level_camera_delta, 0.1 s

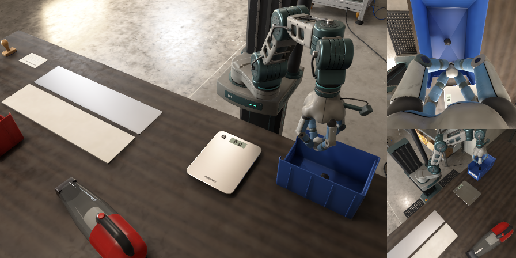R 299 715 636, 2 99 -14, -98 0 -18, 22, tips 0 -20 156, 20 0 157, 0 21 156, -20 0 156. Camera 883, -5 71 70, 100 6 0

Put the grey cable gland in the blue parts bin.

R500506499502500500485t500508496i487500493m500487493r513500493
